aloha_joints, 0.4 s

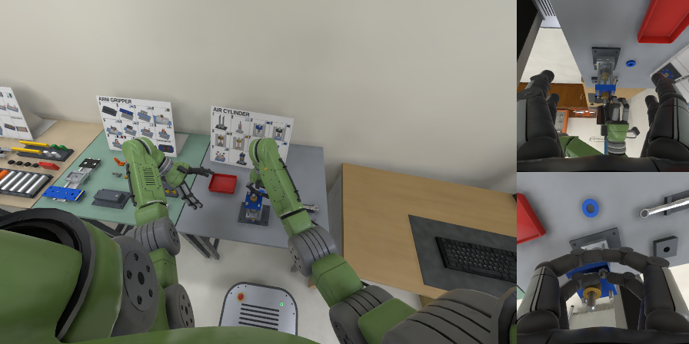R joints -31 9 44 54 130 136 -95, 499 54 150, 0 1 -100, -26 -97 -1, 0, tips 18 -5 128, 18 4 129, -18 12 131, -18 -12 131. L joints 34 -11 76 35 142 165 -96, 449 281 202, 0 -65 -76, 100 0 0, 126, tips 18 74 147, 18 -74 147, -18 -74 147, -18 74 147. Torso joints 821. Base. Camera 105 13 838, 58 8 -81, 14 -99 0
[0.585, -0.197, 1.322, 0.606, 2.481, 2.882, -1.684, 1.00, 0.018, 0.074, 0.147, 0.018, -0.074, 0.147, -0.018, -0.074, 0.147, -0.018, 0.074, 0.147, -0.537, 0.162, 0.762, 0.941, 2.260, 2.366, -1.659, 0.00, 0.018, -0.005, 0.128, 0.018, 0.004, 0.129, -0.018, 0.012, 0.131, -0.018, -0.012, 0.131, 0.821, 0.000, 0.000, 0.000]

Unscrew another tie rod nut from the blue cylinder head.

[0.585, -0.196, 1.321, 0.606, 2.481, 2.881, -1.682, 1.00, 0.018, 0.074, 0.147, 0.018, -0.074, 0.147, -0.018, -0.074, 0.147, -0.018, 0.074, 0.147, -0.535, 0.163, 0.761, 0.942, 2.261, 2.364, -1.656, 0.10, 0.018, -0.014, 0.130, 0.018, 0.014, 0.130, -0.018, 0.016, 0.131, -0.018, -0.016, 0.131, 0.821, 0.000, 0.000, 0.000]
